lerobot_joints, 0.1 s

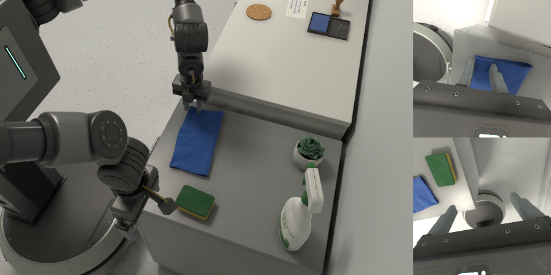R joints 129 3 -138 104 -38 29 -172, 511 -96 178, 0 0 -100, 0 -100 0, 110. L joints 100 45 -122 113 -65 -3 -113, 459 330 25, 0 0 -100, 100 4 0, 32. Torso joints 554. Camera 740 -319 886, -19 53 -83, 94 34 0
{"right_j1.pos": 129.2, "right_j2.pos": 2.6, "right_j3.pos": -138.3, "right_j4.pos": 103.9, "right_j5.pos": -37.8, "right_j6.pos": 28.6, "right_j7.pos": -172.5, "right_grip.pos": 100, "left_j1.pos": 99.8, "left_j2.pos": 45.5, "left_j3.pos": -121.8, "left_j4.pos": 113.4, "left_j5.pos": -64.5, "left_j6.pos": -3.0, "left_j7.pos": -112.7, "left_grip.pos": 29, "t1.pos": 554.5}

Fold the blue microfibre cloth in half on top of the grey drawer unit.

{"right_j1.pos": 129.2, "right_j2.pos": 2.7, "right_j3.pos": -138.3, "right_j4.pos": 104.0, "right_j5.pos": -37.7, "right_j6.pos": 28.5, "right_j7.pos": -172.4, "right_grip.pos": 100, "left_j1.pos": 100.8, "left_j2.pos": 45.5, "left_j3.pos": -121.5, "left_j4.pos": 113.9, "left_j5.pos": -65.3, "left_j6.pos": -2.3, "left_j7.pos": -112.1, "left_grip.pos": 29, "t1.pos": 554.6}
